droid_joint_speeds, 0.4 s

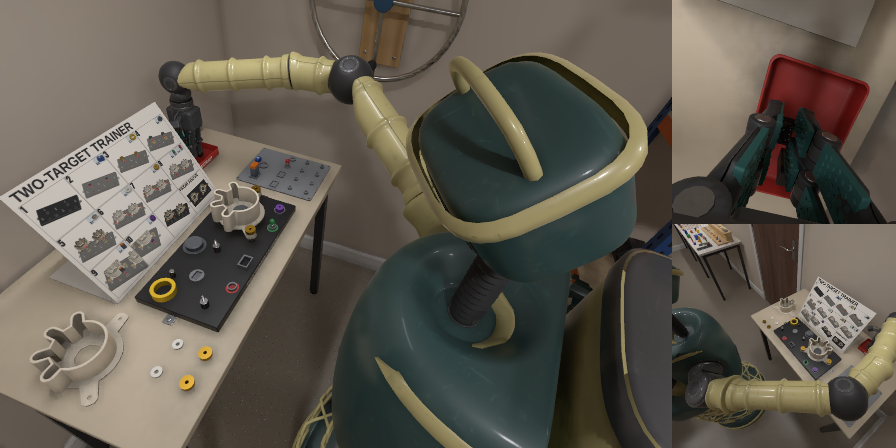R joints 113 33 56 67 -64 -80 -77, 938 -300 65, 0 0 -100, 98 22 0, 13. Torso joints 420. Base. Camera 101 324 737, 31 -64 -70, -85 -51 9

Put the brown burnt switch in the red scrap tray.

[-0.05, 0.01, -0.01, 0.02, -0.03, 0.06, 0.01, 1.00, 0.000, 0.000, 0.000, 0.000]
